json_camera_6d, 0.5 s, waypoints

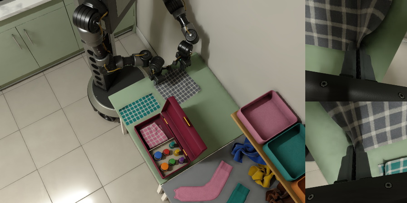R 19 -122 1940, -3 48 88, 53 75 -39, 3. L 196 -226 1994, -1 48 88, -52 -76 40, 3. Base. Camera 1753, 3 -40 -91
{"right": {"position": [0.019, -0.122, 1.940], "rotation": [0.850, -0.452, 0.272, 0.527, 0.753, -0.394], "gripper": 0.003}, "left": {"position": [0.196, -0.226, 1.994], "rotation": [-0.857, 0.447, -0.255, -0.515, -0.757, 0.403], "gripper": 0.003}, "base": [0.000, 0.000, 0.000]}

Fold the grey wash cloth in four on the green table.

{"right": {"position": [0.008, -0.127, 1.918], "rotation": [0.850, -0.468, 0.243, 0.527, 0.727, -0.441], "gripper": 0.000}, "left": {"position": [0.186, -0.228, 1.970], "rotation": [-0.855, 0.440, -0.275, -0.519, -0.725, 0.452], "gripper": 0.005}, "base": [0.000, 0.000, 0.000]}
